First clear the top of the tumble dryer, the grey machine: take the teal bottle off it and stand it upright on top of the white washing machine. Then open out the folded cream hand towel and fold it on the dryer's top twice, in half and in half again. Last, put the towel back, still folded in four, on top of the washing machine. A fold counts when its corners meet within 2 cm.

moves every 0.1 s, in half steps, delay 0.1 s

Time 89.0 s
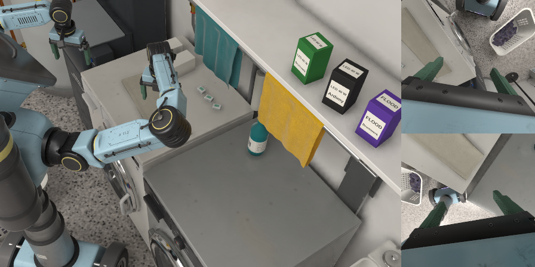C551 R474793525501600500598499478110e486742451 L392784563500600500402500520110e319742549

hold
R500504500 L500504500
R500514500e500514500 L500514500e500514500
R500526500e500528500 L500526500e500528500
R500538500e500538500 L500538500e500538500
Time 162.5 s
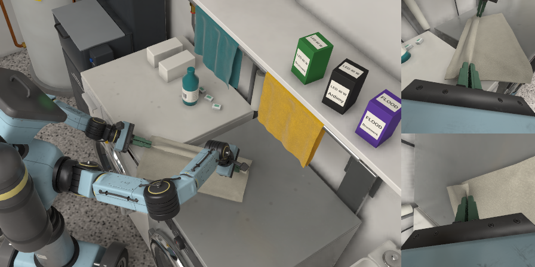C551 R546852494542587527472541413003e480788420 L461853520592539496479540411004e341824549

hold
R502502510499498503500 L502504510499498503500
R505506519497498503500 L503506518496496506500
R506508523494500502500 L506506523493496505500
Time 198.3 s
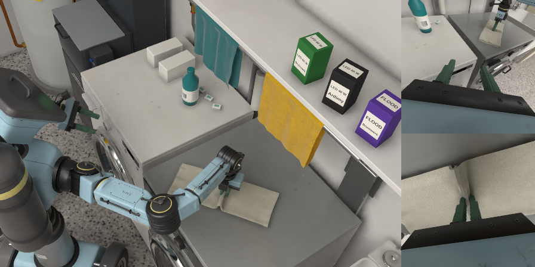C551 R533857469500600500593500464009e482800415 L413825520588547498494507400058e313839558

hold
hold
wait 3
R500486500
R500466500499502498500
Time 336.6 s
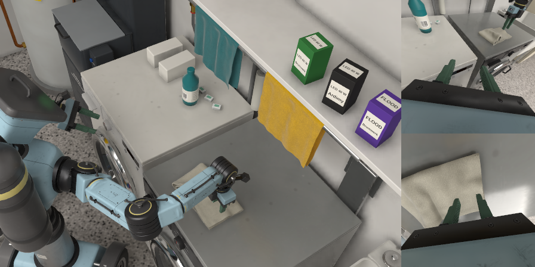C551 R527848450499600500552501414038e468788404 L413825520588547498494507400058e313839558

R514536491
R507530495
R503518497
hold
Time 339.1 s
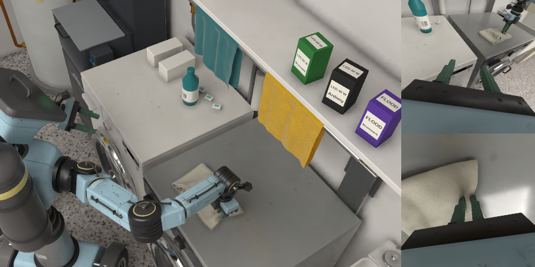C551 R530857448500600500551500414015e470791404 L413825520588547498494507400058e313839558

R502506499498500501495
R502506499500500500495
hold
hold
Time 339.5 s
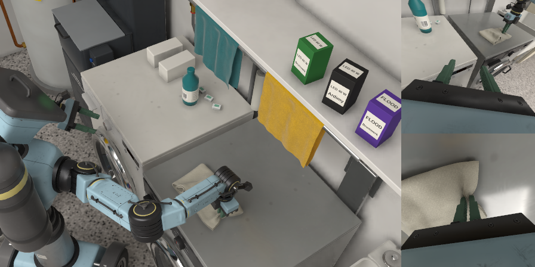C551 R530857448500600500552500414008e470791404 L413825520588547498494507400058e313839558

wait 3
R498484505503500501500
R495466508506500504500
R492448512507500506500
R489434517508500505500
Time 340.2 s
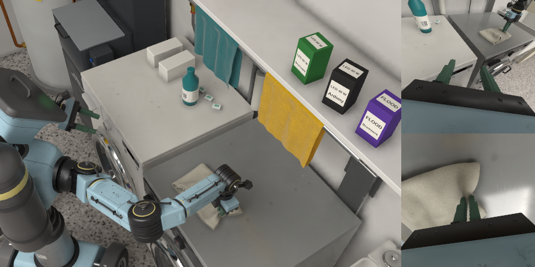C551 R529854449499600502552503414008e470791404 L413825520588547498494507400058e313839558

R490428519508500505500
R488428519511498507500
R487430522512498508500
R483428523514500510500
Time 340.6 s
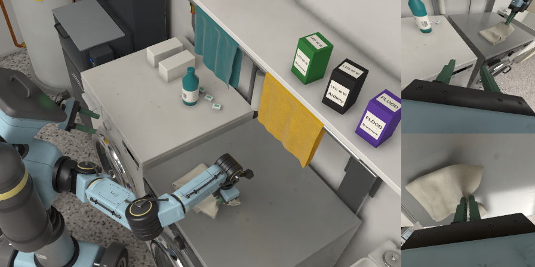C551 R527841452495600508552509415007e469788404 L413825520588547498494507400058e313839558

R480422531517500511500
R477416536519498512500
R475412541520498514500
R473412542523500515500
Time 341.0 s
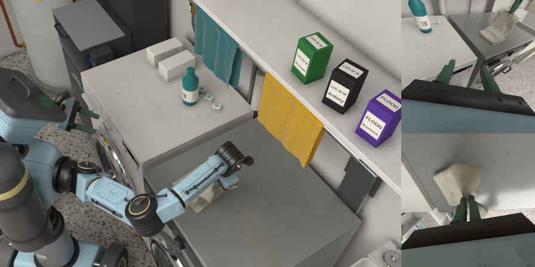C551 R523822459487597521551524418007e470786406 L413825520588547498494507400058e313839558

R473412542523500515500
R473412542523498515500e509482524
R473414542523498515500e508480527
R473412542523500515500e509480529
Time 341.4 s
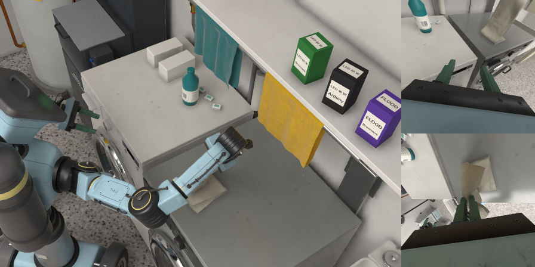C551 R518805467478591534549540422007e472783411 L413825520588547498494507400058e313839558

R472414546523500515500e507478530
R469416550522500513500
R468418550519500512500
R468418550517500511500
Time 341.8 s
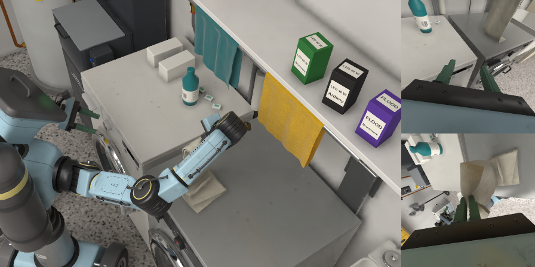C551 R511783478468581549543559432007e474778418 L413825520588547498494507400058e313839558

R466420553517500511500
R466420553516500509500e508484540
R468422550516500509500e516494543
R471430547514500510500e513492542
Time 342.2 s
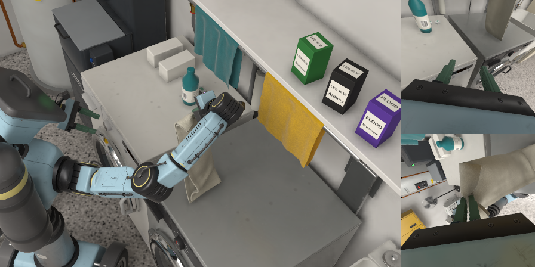C551 R503766489462572558539569439007e474772426 L413825520588547498494507400058e313839558

R477444536512500508500e506490534
R484462525508500505500e505494524
R492482514
hold
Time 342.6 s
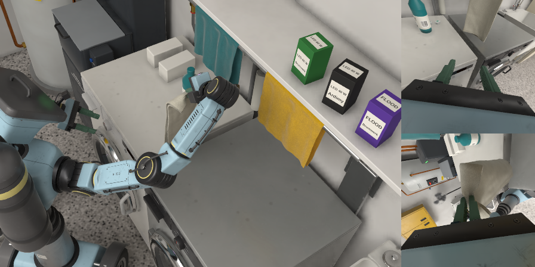C551 R498754497459565563535576445007e476770434 L413825520588547498494507400058e313839558

R500498500503500501500
hold
hold
hold
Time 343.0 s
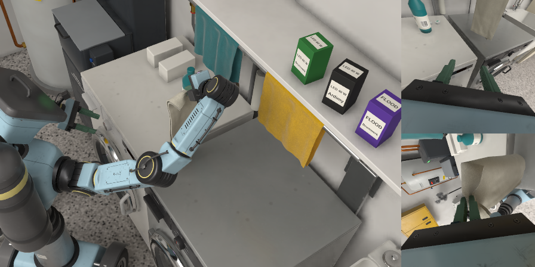C551 R498753497458564564534577446007e476770434 L413825520588547498494507400058e313839558

hold
hold
hold
hold
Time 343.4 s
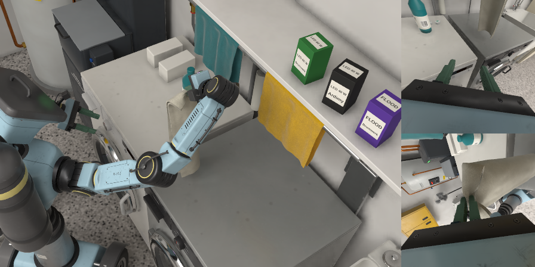C551 R498753497458564564534577446007e476770434 L413825520588547498494507400058e313839558

hold
hold
hold
hold
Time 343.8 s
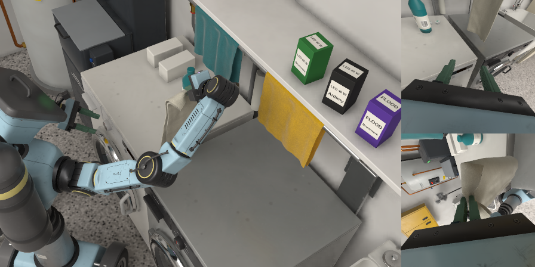C551 R498753497458564564534577446007e476770434 L413825520588547498494507400058e313839558

hold
hold
hold
hold
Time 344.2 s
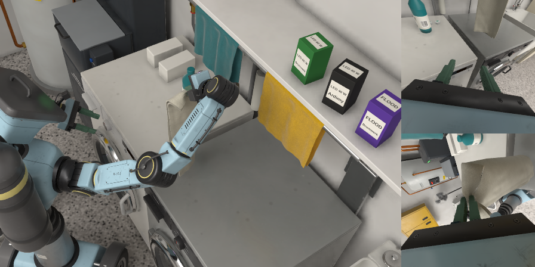C551 R498753497458564564534577446007e476770434 L413825520588547498494507400058e313839558

hold
hold
hold
hold
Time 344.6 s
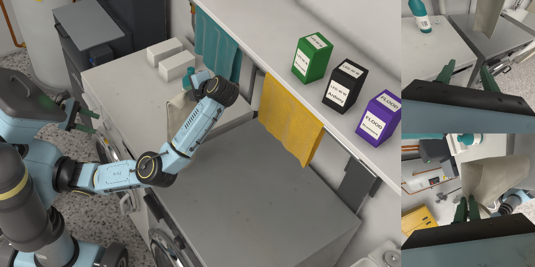C551 R498753497458564564534577446007e476770434 L413825520588547498494507400058e313839558

hold
hold
hold
hold
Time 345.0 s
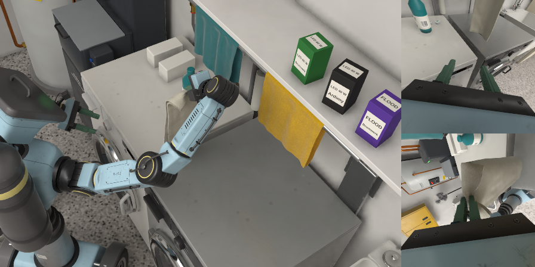C551 R498753497458564564534577446007e476770434 L413825520588547498494507400058e313839558

hold
hold
hold
hold
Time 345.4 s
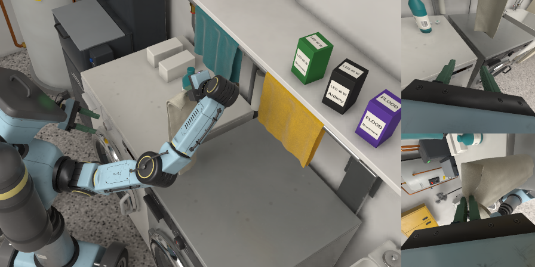C551 R498753497458564564534577446007e476770434 L413825520588547498494507400058e313839558

hold
hold
hold
hold
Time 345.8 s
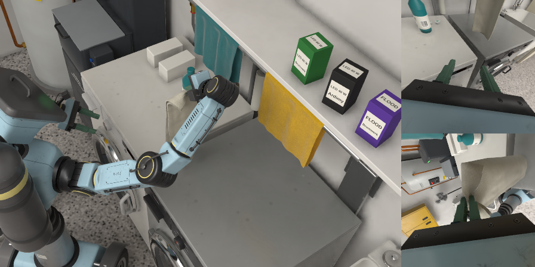C551 R498753497458564564534577446007e476770434 L413825520588547498494507400058e313839558

hold
hold
hold
hold
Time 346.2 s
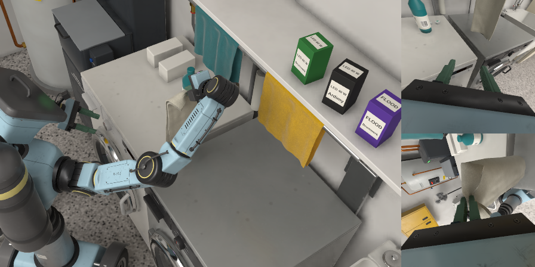C551 R498753497458564564534577446007e476770434 L413825520588547498494507400058e313839558

hold
hold
hold
hold
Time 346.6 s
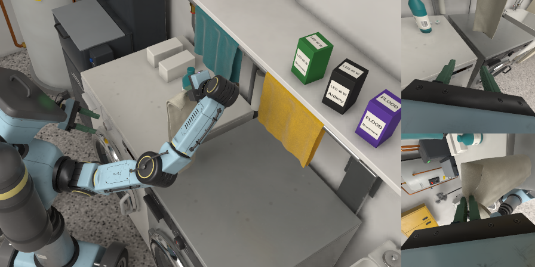C551 R498753497458564564534577446007e476770434 L413825520588547498494507400058e313839558

hold
hold
hold
hold
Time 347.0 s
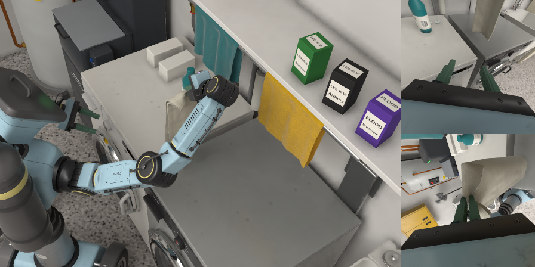C551 R498753497458564564534577446007e476770434 L413825520588547498494507400058e313839558

hold
hold
hold
hold
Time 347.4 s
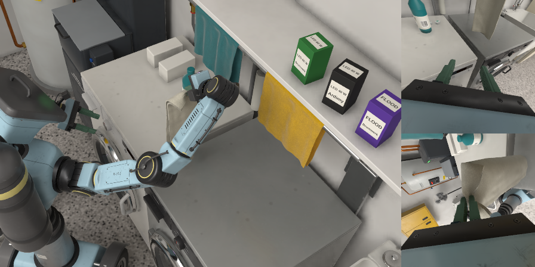C551 R498753497458564564534577446007e476770434 L413825520588547498494507400058e313839558

hold
hold
hold
hold
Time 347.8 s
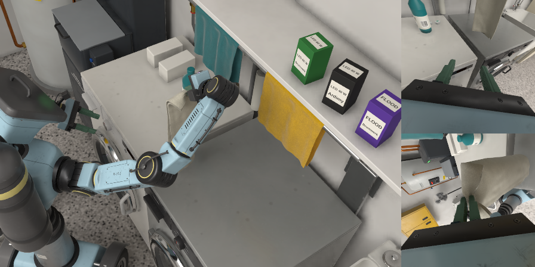C551 R498753497458564564534577446007e476770434 L413825520588547498494507400058e313839558

hold
hold
hold
hold
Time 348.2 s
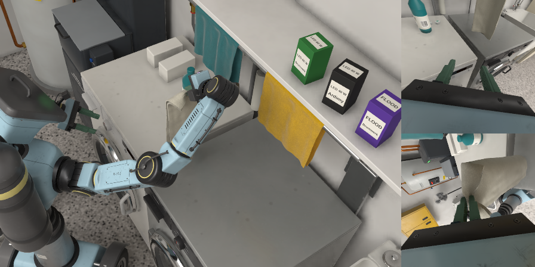C551 R498753497458564564534577446007e476770434 L413825520588547498494507400058e313839558

hold
hold
hold
hold
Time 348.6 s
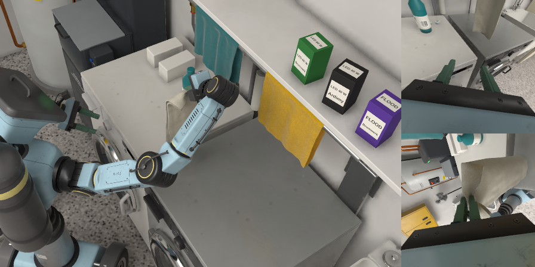C551 R498753497458564564534577446007e476770434 L413825520588547498494507400058e313839558

hold
hold
hold
hold
hold
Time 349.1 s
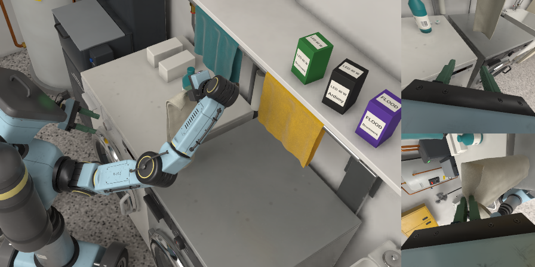C551 R498753497458564564534577446007e476770434 L413825520588547498494507400058e313839558

hold
hold
hold
hold
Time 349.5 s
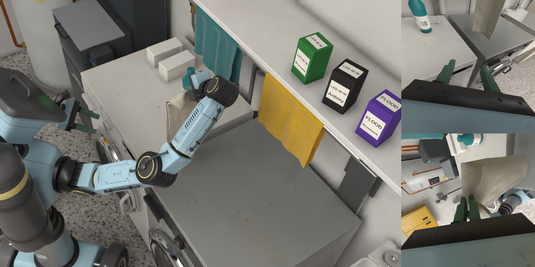C551 R498753497458564564534577446007e476770434 L413825520588547498494507400058e313839558

hold
hold
hold
hold
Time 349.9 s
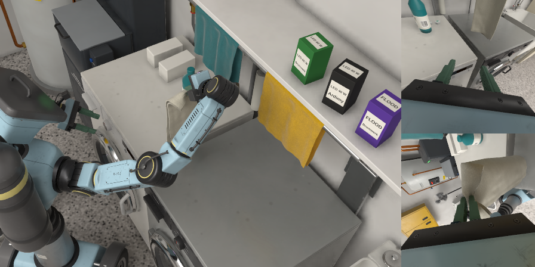C551 R498753497458564564534577446007e476770434 L413825520588547498494507400058e313839558

hold
hold
hold
hold
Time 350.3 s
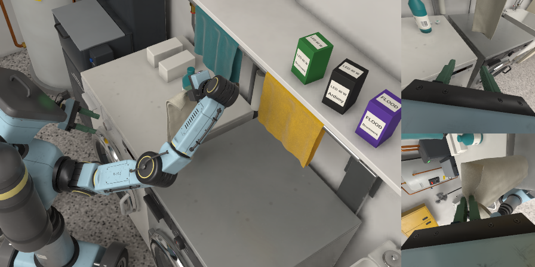C551 R498753497458564564534577446007e476770434 L413825520588547498494507400058e313839558

hold
hold
hold
hold
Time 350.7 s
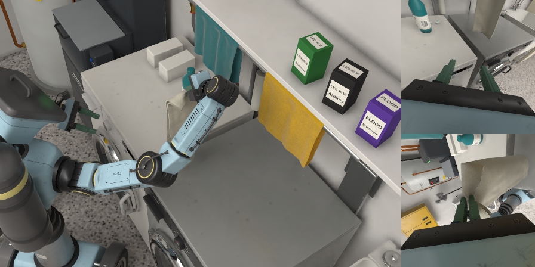C551 R498753497458564564534577446007e476770434 L413825520588547498494507400058e313839558

hold
hold
hold
R507514489497500499500
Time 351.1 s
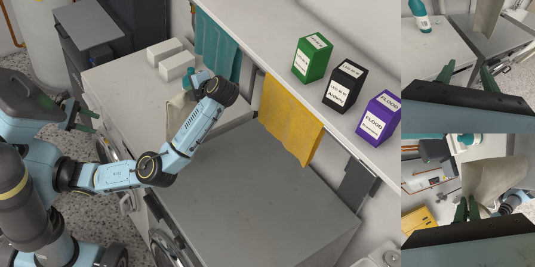C551 R498753497458564564534577446007e476770434 L413825520588547498494507400058e313839558

R512530476495500498500
R522542466493500494500
R526550461491500493500
R530552455488500492500e491506471
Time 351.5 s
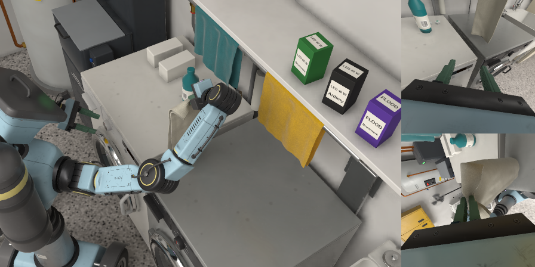C551 R501760492460568562537573443007e478774431 L413825520588547498494507400058e313839558

R534550449486500490500e472482470
R532548443483500489500e467470474
R534550443483500489500e469472480
R539554443481500488500e475482486
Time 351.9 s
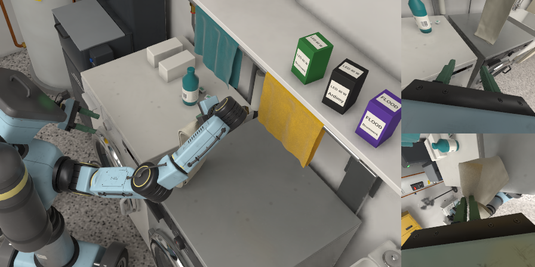C551 R508771481465577554542564436007e474773425 L413825520588547498494507400058e313839558

R540558440480500486500e488496485
R539566439477500485500e494508479
R542572435477500485500e497514475
R542572435475500486500e499516479
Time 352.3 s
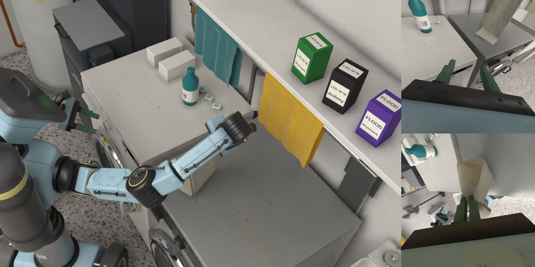C551 R517785468473587542547550427007e471772420 L413825520588547498494507400058e313839558

R542572435475500484500e497516480
R542572435475500484500
R543570433475500484500
R544572435475500484500
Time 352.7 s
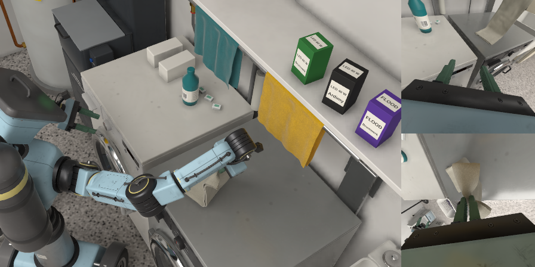C551 R525798455482594528551533421007e470776416 L413825520588547498494507400058e313839558

R542570435477500483500
R541570433477500483500
R541570433475502484500e494508485
R544568435475502484500
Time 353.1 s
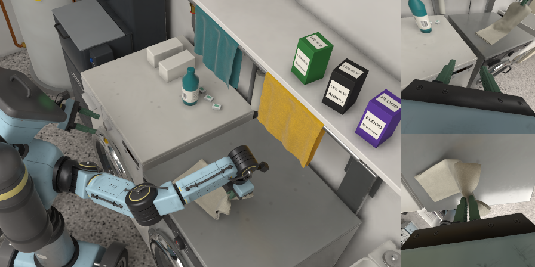C551 R535816439495599509554510416007e470780411 L413825520588547498494507400058e313839558

R542566435475500484500
R541568433477500483500
R542568435477500485500
R544568435477500485500
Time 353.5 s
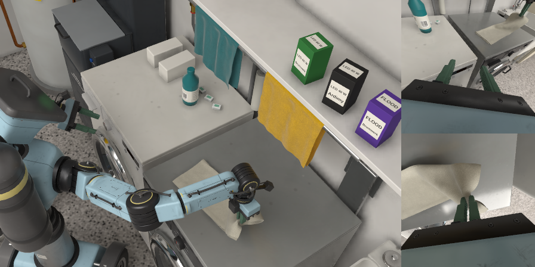C551 R544831425506599491554489416006e470783408 L413825520588547498494507400058e313839558

R541566438477500485500
R535558444482500487500
R530550455488500492500
R526544461
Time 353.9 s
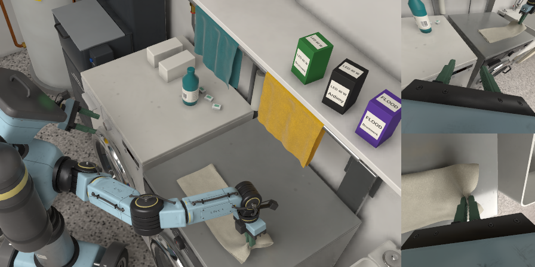C551 R552845412515596477552473419006e471788407 L413825520588547498494507400058e313839558

R524542466
R519534472500500500500
R514528480505500502500
R507518489511500507500
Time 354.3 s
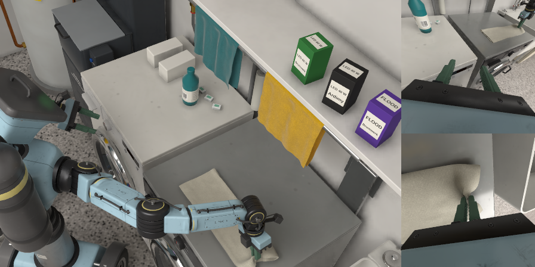C551 R557853405515596477552472419006e474793408 L413825520588547498494507400058e313839558

R503512497517500511500
R500506500514500510500
R500504500511500507500
R500502500
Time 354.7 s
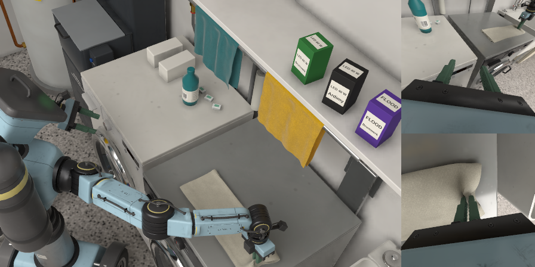C551 R558855404509599487554484417006e478798410 L413825520588547498494507400058e313839558

hold
R500500500501500502500
hold
hold
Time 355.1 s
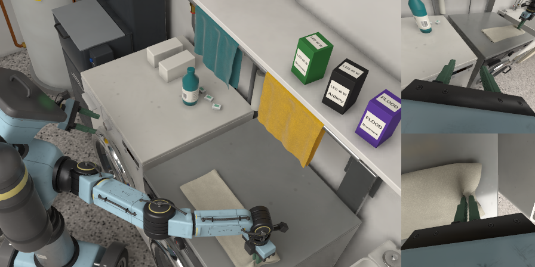C551 R558856404507599489554487417006e479800410 L413825520588547498494507400058e313839558

R500502500503500503500
R500504500508502504500
R500508500511502507500
R500508500512500508500
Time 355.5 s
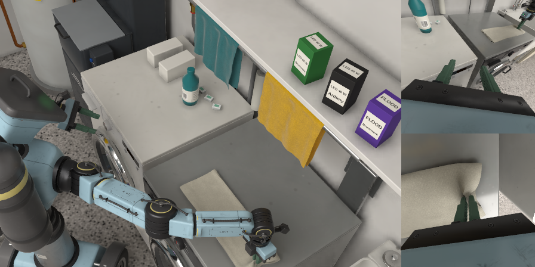C551 R558856404505600493553491416006e480801411 L413825520588547498494507400058e313839558

R501506502512500508500
R501506502508500505528
hold
hold
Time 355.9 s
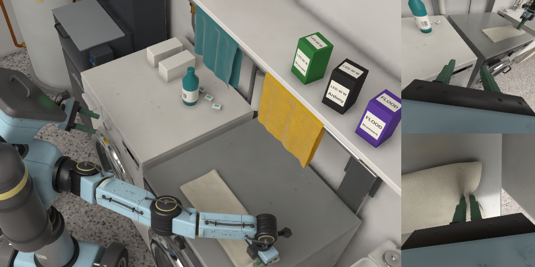C551 R558857404501600500554500416017e483804416 L413825520588547498494507400058e313839558

R500504500
hold
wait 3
R499486503
R498468505501498502503
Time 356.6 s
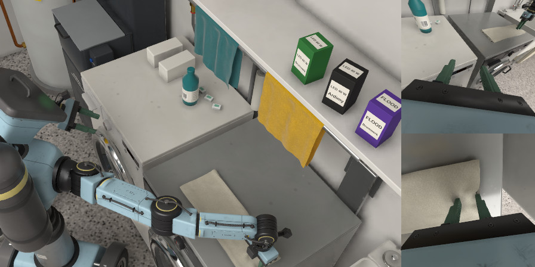C551 R558857405500600500554500416034e483805416 L413825520588547498494507400058e313839558

R492454514
R484450525500500500503
R471454543e469450467
R459462562500500500504
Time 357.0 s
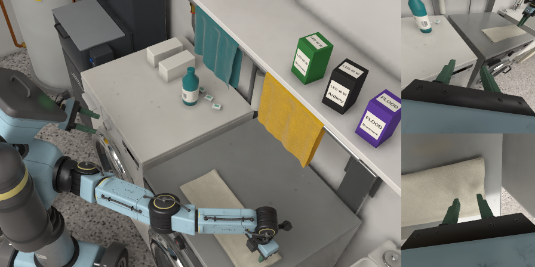C551 R556848408500600500554500416040e482800415 L413825520588547498494507400058e313839558

R451468574
R448470579
R447476581503500501500
R445484582
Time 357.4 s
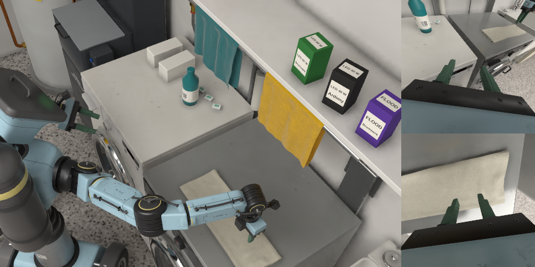C551 R546841422500600499554499416044e473790408 L413825520588547498494507400058e313839558

R450496578
R457506567501500502503
R468508550
R478506534
